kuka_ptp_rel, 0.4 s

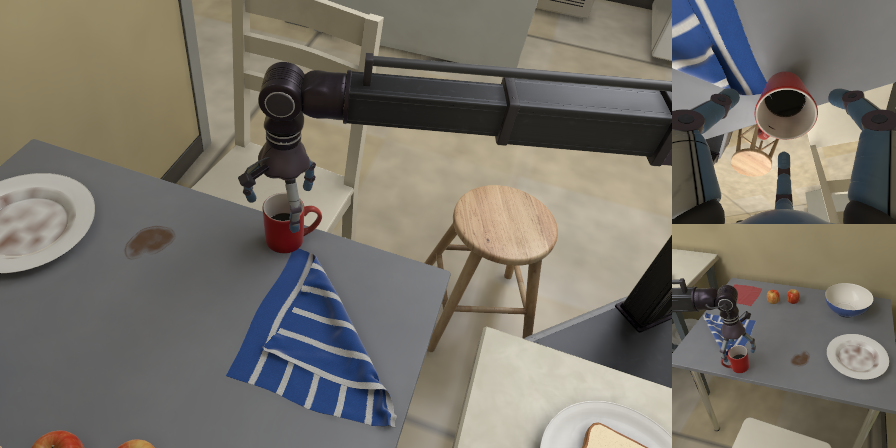R joints 28 221 221 0 -90 66, 827 -421 112, 0 0 -100, -8 -100 0, 110, tips 0 -63 147, 54 31 146, -55 32 147. Torso joints 608. Camera 1090 312 897, -31 -60 -73, -91 41 5

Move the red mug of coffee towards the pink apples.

GRIP(110.6)
SET_torso({t1 -33.9})
